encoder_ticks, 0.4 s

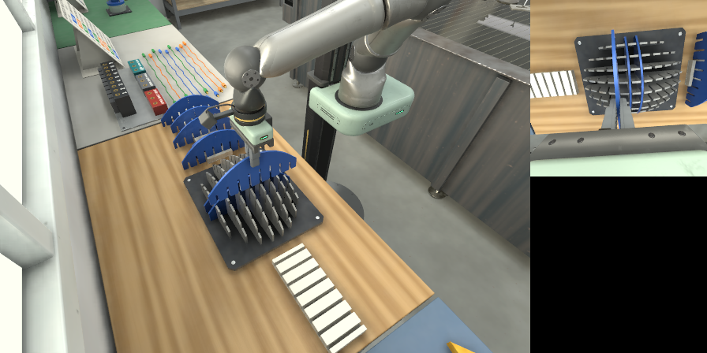R joints 29 47 -67 91 45 73 -14, 224 -516 205, 0 0 -100, -100 -1 0, 5. Torso joints 563. Base. Camera 662 -721 674, -59 32 -74, 49 87 -2
2373,2583,1288,3083,2558,2875,1891,5,563,0,0,2048

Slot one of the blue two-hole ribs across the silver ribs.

2382,2602,1314,3103,2577,2837,1878,0,563,0,0,2048
